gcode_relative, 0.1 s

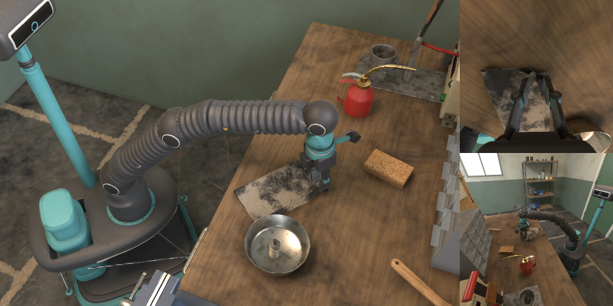R 550 -420 844, 8 -6 -100, 6 -100 7, 26. Camera 135 -962 1804, 19 59 -78, 93 -37 -5

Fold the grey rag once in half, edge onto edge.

G91 G1 X-0.3 Y2.3 Z-0.7 A0.0 B0.3 C0.0 S9.0
